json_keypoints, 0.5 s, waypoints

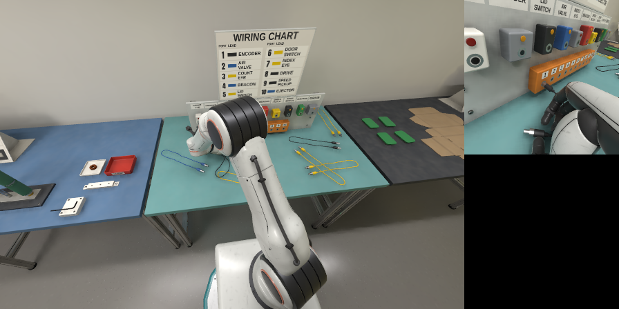R 718 160 855, 39 19 -90, 46 -89 1, 14, tips 25 41 155, 25 91 157, 8 61 105, -14 57 94, -30 55 85. Base. Head -8 49. Camera 20 147 1594, 65 -9 -75, -14 -99 0
{"arm": {"points": [671.8, 136.6, 963.1, 710.3, 174.6, 854.7, 725.9, 144.8, 855.0], "thumb": [24.6, 41.4, 155.1], "index": [24.6, 91.4, 156.7], "middle": [8.4, 61.3, 104.7], "ring": [-13.9, 57.2, 94.1], "little": [-29.9, 55.4, 84.8]}, "base": [0.0, 0.0, 0.000], "head": [-0.135, 0.849]}

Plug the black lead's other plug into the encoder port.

{"arm": {"points": [677.0, 129.5, 963.1, 707.0, 174.2, 854.5, 728.1, 147.6, 854.7], "thumb": [24.7, 41.5, 155.0], "index": [24.5, 90.8, 156.6], "middle": [8.8, 61.6, 104.7], "ring": [-13.9, 57.3, 93.7], "little": [-29.6, 55.4, 84.8]}, "base": [-0.1, 0.0, 0.000], "head": [-0.133, 0.849]}
